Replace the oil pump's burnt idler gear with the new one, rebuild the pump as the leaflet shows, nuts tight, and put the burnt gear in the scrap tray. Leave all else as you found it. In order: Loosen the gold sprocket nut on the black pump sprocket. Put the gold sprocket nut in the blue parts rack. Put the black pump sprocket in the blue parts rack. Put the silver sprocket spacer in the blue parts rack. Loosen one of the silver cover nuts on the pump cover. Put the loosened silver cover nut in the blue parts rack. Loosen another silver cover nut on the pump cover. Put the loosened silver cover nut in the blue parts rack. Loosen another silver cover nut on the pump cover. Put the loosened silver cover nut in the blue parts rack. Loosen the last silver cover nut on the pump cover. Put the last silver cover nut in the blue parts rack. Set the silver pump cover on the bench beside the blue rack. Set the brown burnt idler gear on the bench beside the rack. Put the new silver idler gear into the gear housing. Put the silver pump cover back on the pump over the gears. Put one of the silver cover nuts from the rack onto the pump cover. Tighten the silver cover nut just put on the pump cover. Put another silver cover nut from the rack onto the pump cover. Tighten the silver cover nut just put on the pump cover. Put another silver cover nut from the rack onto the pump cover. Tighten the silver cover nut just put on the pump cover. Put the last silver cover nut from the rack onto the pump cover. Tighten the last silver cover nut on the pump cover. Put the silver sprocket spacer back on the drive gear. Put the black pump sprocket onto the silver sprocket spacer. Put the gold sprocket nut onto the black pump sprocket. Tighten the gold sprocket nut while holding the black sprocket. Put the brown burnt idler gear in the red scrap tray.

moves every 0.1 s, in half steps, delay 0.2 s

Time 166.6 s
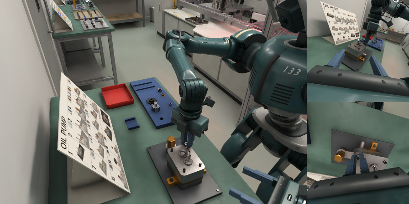C534 R526632380500600500588500452012e519570453 L553622337425514564565500576075e663586293

R502500499500384500500e498508501
R502500499498382501500
R502500499498384501500
R503500501501384502500
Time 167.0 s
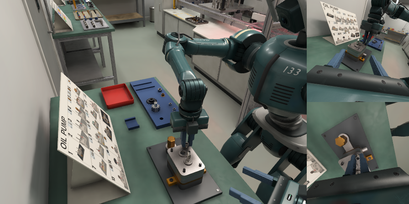C534 R526632380500600500596500527012e519572453 L553622337425514564565500576075e663586293

R503500501501384502500
R503500501501384502500
R503500501500382500500
R503500501500384500500
